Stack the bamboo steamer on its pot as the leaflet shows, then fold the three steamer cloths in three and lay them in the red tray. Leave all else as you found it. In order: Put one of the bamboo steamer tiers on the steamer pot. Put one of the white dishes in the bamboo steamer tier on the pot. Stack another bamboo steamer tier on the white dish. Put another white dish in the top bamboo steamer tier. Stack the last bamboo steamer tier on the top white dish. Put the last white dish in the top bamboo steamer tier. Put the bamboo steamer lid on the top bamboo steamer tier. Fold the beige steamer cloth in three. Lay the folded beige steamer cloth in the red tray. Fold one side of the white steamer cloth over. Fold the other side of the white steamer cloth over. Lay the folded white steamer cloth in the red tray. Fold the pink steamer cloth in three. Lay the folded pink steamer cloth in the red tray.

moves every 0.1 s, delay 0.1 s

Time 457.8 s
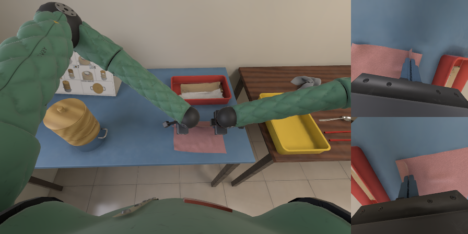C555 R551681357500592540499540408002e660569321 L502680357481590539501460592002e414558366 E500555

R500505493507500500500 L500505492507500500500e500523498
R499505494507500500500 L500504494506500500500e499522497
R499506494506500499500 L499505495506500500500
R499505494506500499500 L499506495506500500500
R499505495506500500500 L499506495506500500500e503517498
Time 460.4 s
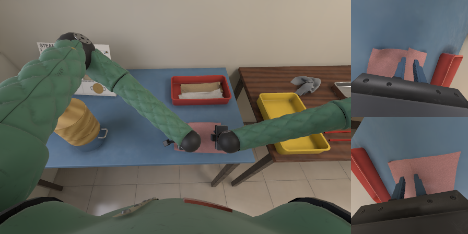C555 R551684346500582557499557418024e662580315 L502683347481580556500443582024e416576364 E500555

R499491485486500500500e501482504 L500492486486502496500
R500492484485500500504 L499492485484502496503
R502492485484501500500 L501491486484502495500e478491496
R503494484483501500503 L501493486484502495503e479491496
R505496484483500500500e504491496 L502497486483502495500
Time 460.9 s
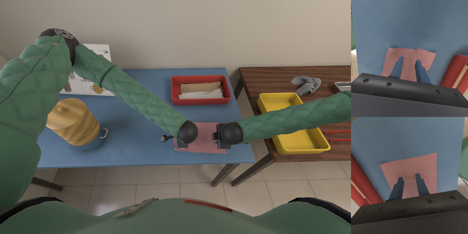C555 R552680339500594534499534406032e664572316 L503679339490594533500466594031e405572363 E500555

R507497483482500500503e507499490 L502498487483502495503
R507497483482501500500e508498491 L502498488483502495500
R507497484484501500500e502493498 L502498488484502495500
R504497490490500500500e501494500 L501498493490501497500
R501498496e498498502
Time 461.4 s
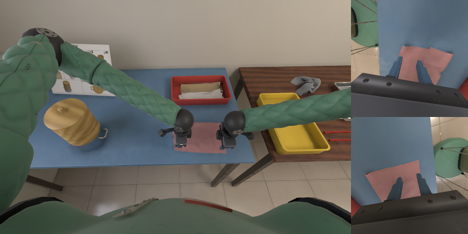C555 R555679330500600503498503400038e667568313 L504679333499600504502496600037e395571360 E500555

Re498500502
L499499498
R499499499
R499503498 L499503498
R498507498 L499506498
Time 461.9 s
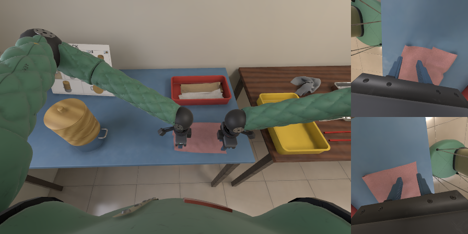C555 R556679330499600500498500400038e667568312 L504679332500600501503499600037e394571360 E500555

R499509498 L498508498
R499508499 L498508498
R499507499500500500500 L498508498
R499507498 L499507498500500499500
R499507498 L499507498
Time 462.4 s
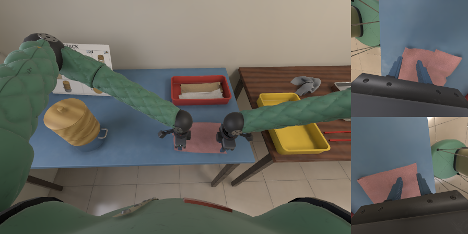C555 R556684329500600500498500400038e666571313 L504684332500600500503500600037e394575359 E500555

R499507499 L498507498
R499506500 L499507498
R499505500 L500506499
R500505499 L500505499
R500504498 L499504498
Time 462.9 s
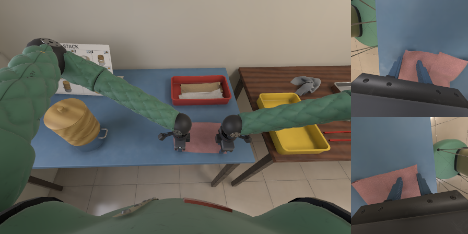C555 R556688329499600500498500400038e665573314 L504688331500600500503500600037e395578359 E500555

R500503499 L499503498
R499503499 L499502499
L499502499
hold
hold
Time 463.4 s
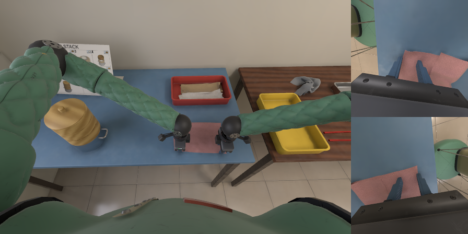C555 R556689330500600500498500400038e665574314 L504689331500600500503500600037e395579359 E500555

R499503500500500500495 L498502500500500500495
R499503502 L498502502
R499503503500500500493 L499502502500499500493
R500503502500500500493 L499502502
R500503502 L500502503501500500493
R500504502500500500493 L500502504
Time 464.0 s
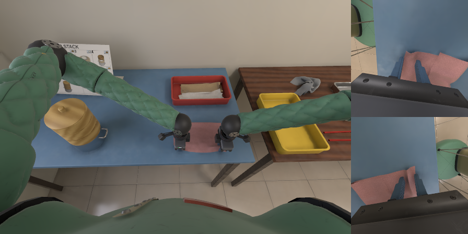C555 R556689331500600500498500400026e665574315 L504689332500600500502500600030e395579359 E500555

R499504502 L499502503500500500495
R499503502500500500495 L499503502
R499503502 L499502502500500500495
R499503502500500500496 L499502502
R500503503 L499502503500500500495
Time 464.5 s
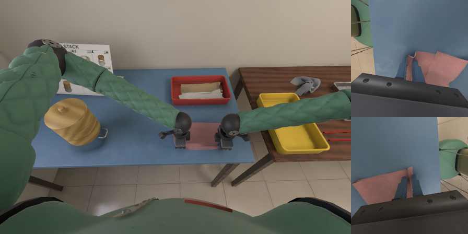C555 R556689332500600500498500400014e664574316 L504689334500600500502500600014e395578359 E500555

R500503503500500500497 L499502503
R500503502e495499506 L498501502501500500497
R500503502501500500497 L498501502
L499501501500500500497
L499501500
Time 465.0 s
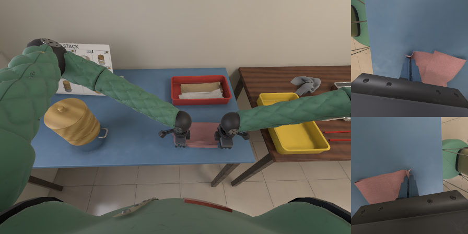C555 R556689334499600500498500400002e664572316 L504689336500600500502500600003e394578359 E500555

hold
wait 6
R500499501 L499498499
R500496501 L499495500e502494502
R499493501 L499492500e502493502
R499490500 L499491500
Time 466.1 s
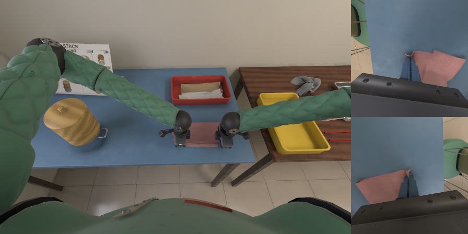C555 R556688334499600500498500400002e664572316 L504688335500600500502500600002e395576359 E500555

R499490500499500499500 L499491501
R499490501 L499491502499500500500
R499490503497500500500 L499492503497500500500
R499490505496500500500 L500492504496500500500
R499490506495501500500 L500492506495500500500
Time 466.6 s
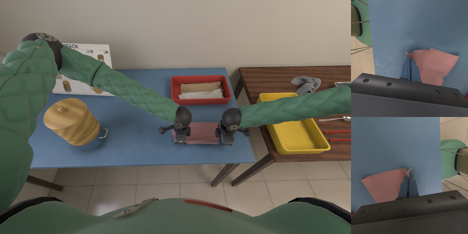C555 R556683336499600497498497400002e664568316 L505683337500600497502503600002e394573359 E500555

R499491506495500500500 L499492506495500500500
R499491507495500500500 L499492507495500500500
R499492507495500500500 L499493507495500500500
R499493508494500500500 L499495507494500500500
R500495509494500500500 L498496507494500500500
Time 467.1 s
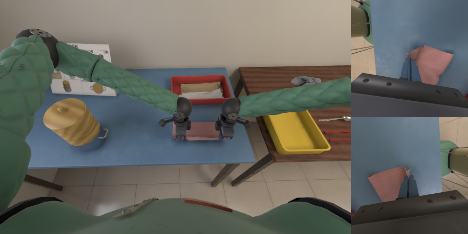C555 R556679339499599489498489401002e664566317 L505680341500599489502511599002e392570359 E500555

R500496510494500500500 L499496507494500500500
R500496510494500500500e491496512 L500497507494500500500e503501500
R500497510494500499500 L500498507494500500500e504501501
R500498509494500499500 L499498507494500500500
R499500508493500500500 L499499506493500500500
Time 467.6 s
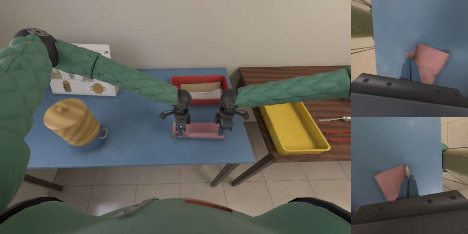C555 R556678345499597477498477403002e661563321 L505679345500597477502523597002e392570359 E500555

R499501508493500500500 L499501506493500500500
R500501508493500500500 L499501506494500500500
R500501507494500500500 L499501507494500500500
R500502507494500500500 L499502508493500500500
R500502507493500500500 L498503507493500500500
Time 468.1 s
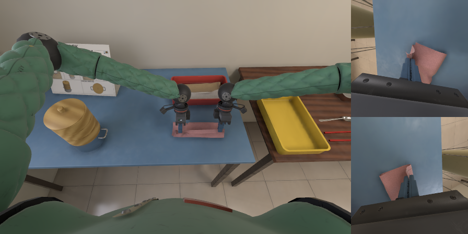C555 R556679350499594465498465406002e657565325 L505680349500594465502535594002e392573358 E500555

R499502506493500500500 L498503506494500501500
R499503506494500500500 L499503505494500501500
R499504505495500500500 L499503503495500500500
R499504504496500500500 L498504503495500500500
R499504504496500500500 L498505503495500500500
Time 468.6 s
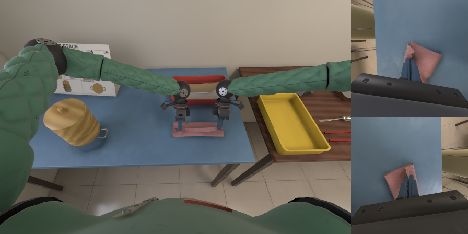C555 R556681354498588453498453412002e653568328 L505682353499589454502546589002e393578357 E500555

R499505505495500500500 L499505503496500500500e508509501
R499505504495500499500e487507511 L499505503496500500500e509508501
R499505503496500499500e488506510 L499504503496500500500
R500502501498500500500e491505507 L499502501497500500500
Re494505504
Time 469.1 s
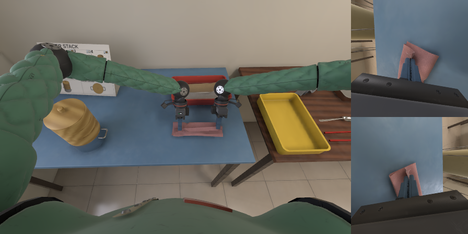C555 R556684356498584446498446416002e649570332 L504685355499585447502553585002e395581357 E500555

hold
hold
hold
hold
R499498500500500500514 L499498500500500500515
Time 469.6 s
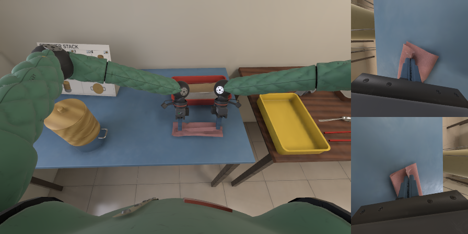C555 R556685356498584446498446416002e649571332 L504686355499584445502555584002e395582357 E500555

R499497500500500500510 L499497499500500500511
R499497499 L499496499
R499497498 L500496499501500500513
R499497498500500499504 L499497499
R499497499500500499512 L499497499500500500512
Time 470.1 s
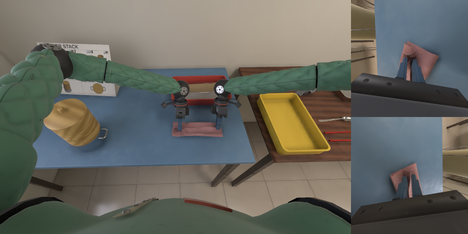C555 R556685356498584446498446416012e649570331 L505685355499584446502554584013e395581357 E500555

R499497499 L499496499
R499497500500500500514 L499496500
R499497503503500500500 L499497505503500500500
R499497506505500500500 L500497509507500500504
R500497508507500500500 L500496511509500500500
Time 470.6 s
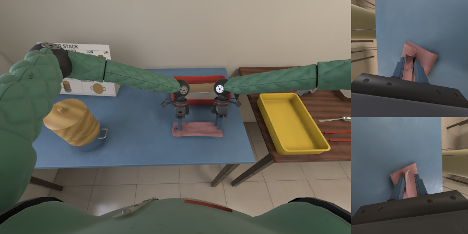C555 R556684357498585447498447415027e649570332 L504684356499585447502553585025e395580357 E500555

R500497509508500500500 L499495511509500500500
R500495509509500500500 L499493509510500499500
R500493507510500499496 L499492504511500499493e500487503
R499490504511500499500e504492498 L499489501513500500500
R499487500512500500493e507490495 L500486500513500500500
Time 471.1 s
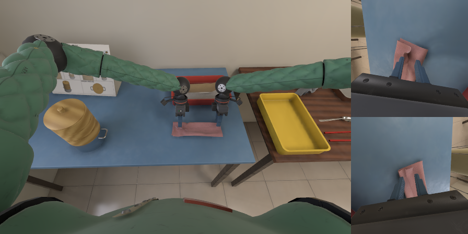C555 R556682362499592461498461408024e652566330 L505681361500593463502537593029e394573358 E500555

R499485498513500500500e507491494 L500486498513500500493
R499487496512500500496e507492494 L501488496513500500500
R498489496511500500500 L502489494511500500496
R496491494511500499497 L503493491509500500494
R494495491509500499500 L504497488508500499500
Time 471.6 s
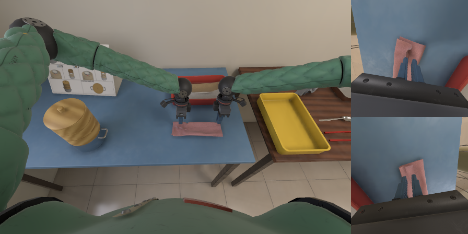C555 R556675362499598482498482402013e657560325 L505675361499599487502513599011e393563360 E500555

R492497489507500500500 L505499486508500499500
R491498489506500500500 L505499486507500500500
R490498490507500500497 L505499486507500500497
R490499489507500500500 L504500486508500500500
R491499488507500499497 L504500487507500500500
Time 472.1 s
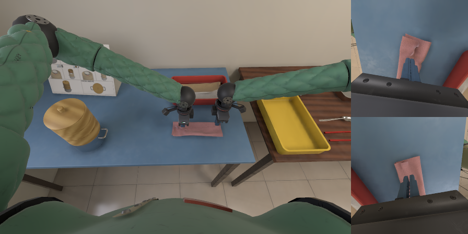C555 R552674357499600497497497400004e659561324 L508674354500600501502499600000e396562361 E500555

R492500488506500499500 L502499492504500500500
R492500489506500500500
R494499493
R497499497
hold
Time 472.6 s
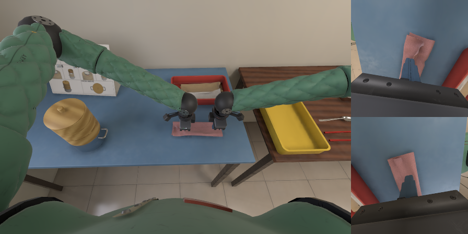C555 R548675352500600508497508400000e658563324 L510675351500600508502492600000e398563362 E500555

hold
R500504499500498500500 L501503499
R501510500 L503508499
R501512501500498500500e494505505 L504509499
R501511502501497500500e494504505 L504509500500499500500
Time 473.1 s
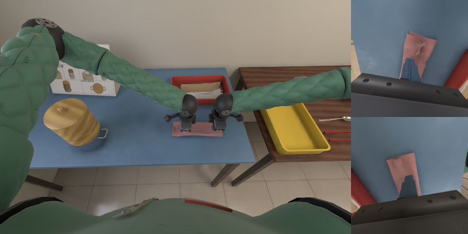C555 R549679352499600507500507400000e657565325 L511678351500600508502492600000e400565362 E500555

R501511502501497500500e495505504 L503510500
R501510501 L502510500
R500509500 L501509500
R500509498 L500508499
R499508499 L500508499e506505501
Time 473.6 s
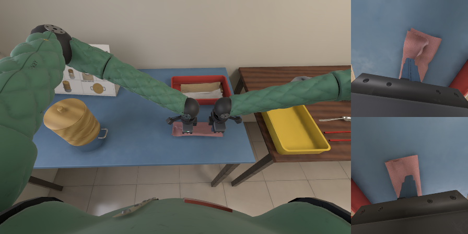C555 R549684353499600508503508400000e657567325 L512683351500600508501492600000e402569362 E500555

R499507500 L500507499
R499506500 L500506499
R499504499 L500505499
R499503499 L500504499
R499502498 L499503499
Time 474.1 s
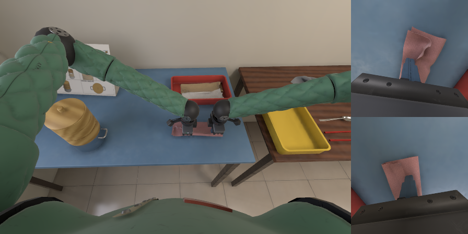C555 R549688353499600508503508400000e656569325 L513687351500600508501492600000e404571362 E500555

R499502498 L499503498
L500503498
hold
L499501499
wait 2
R499502499500500500508 L499501499500499500508
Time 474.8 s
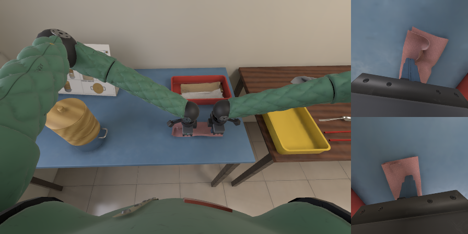C555 R549688354499600508503508400000e656570326 L513688352500600508501492600000e404572362 E500555

R499502500 L499500501
R499502502500500500514 L499500502501500500514
R499502502 L499500503
R500502502500499500507 L499501503500500500507
R499502503 L499501504
